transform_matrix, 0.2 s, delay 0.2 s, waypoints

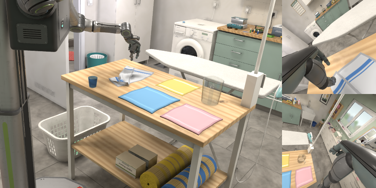R 708 70 1697, 0 0 -100, 100 0 0, 114, tips 18 -13 147, 25 124 148, 5 125 149, -15 125 145, -33 123 122. L 511 773 947, -2 0 -100, -57 -82 1, 29, tips 18 -23 148, 18 -88 149, 8 -52 89, -12 -48 79, -26 -47 71. Camera 369 -1371 1618, 9 91 -41, 100 -7 7
right matrix: 0.000 1.000 -0.003 0.708 1.000 0.000 -0.002 0.070 -0.002 -0.003 -1.000 1.697; gripper: 0.114; thumb: 0.018 -0.013 0.147; index: 0.025 0.124 0.148; middle: 0.005 0.125 0.149; ring: -0.015 0.125 0.145; little: -0.033 0.123 0.122
left matrix: 0.822 -0.569 -0.016 0.511 -0.569 -0.822 0.001 0.773 -0.014 0.009 -1.000 0.947; gripper: 0.029; thumb: 0.018 -0.023 0.148; index: 0.018 -0.088 0.149; middle: 0.008 -0.052 0.089; ring: -0.012 -0.048 0.079; little: -0.026 -0.047 0.071

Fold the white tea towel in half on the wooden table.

right matrix: 0.000 1.000 -0.002 0.708 1.000 0.000 -0.001 0.069 -0.001 -0.002 -1.000 1.697
left matrix: 0.584 -0.811 -0.026 0.509 -0.812 -0.584 -0.001 0.777 -0.015 0.022 -1.000 0.941; little: -0.025 -0.047 0.070
